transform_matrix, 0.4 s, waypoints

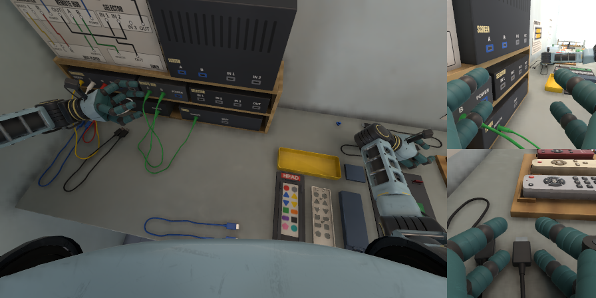R 410 -666 828, -10 -94 -32, -99 11 0, 25, tips 19 -20 131, 19 20 131, -19 20 131, -19 -20 131. L 485 242 1006, 15 -98 9, -99 -15 1, 59, tips 19 38 131, 19 -38 131, -19 -38 131, -19 38 131. Base. Head 0 60. Camera 119 0 1375, 49 0 -87, 0 -100 0
right matrix: -0.037 -0.994 -0.103 0.410 -0.322 0.110 -0.941 -0.666 0.946 -0.002 -0.324 0.828; gripper: 0.025; thumb: 0.019 -0.020 0.131; index: 0.019 0.020 0.131; middle: -0.019 0.020 0.131; ring: -0.019 -0.020 0.131
left matrix: -0.008 -0.988 0.152 0.485 0.092 -0.152 -0.984 0.242 0.996 0.006 0.092 1.006; gripper: 0.059; thumb: 0.019 0.038 0.131; index: 0.019 -0.038 0.131; middle: -0.019 -0.038 0.131; ring: -0.019 0.038 0.131
base: 0.000 0.000 0.000
head: 0.001 1.052

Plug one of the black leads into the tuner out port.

right matrix: -0.037 -0.994 -0.103 0.409 -0.322 0.110 -0.941 -0.666 0.946 -0.002 -0.324 0.825; gripper: 0.020; thumb: 0.019 -0.017 0.131; index: 0.019 0.017 0.131; middle: -0.019 0.017 0.131; ring: -0.019 -0.016 0.131
left matrix: -0.008 -0.988 0.152 0.484 0.092 -0.152 -0.984 0.242 0.996 0.006 0.092 1.006; gripper: 0.060; thumb: 0.019 0.037 0.131; ring: -0.019 0.037 0.131
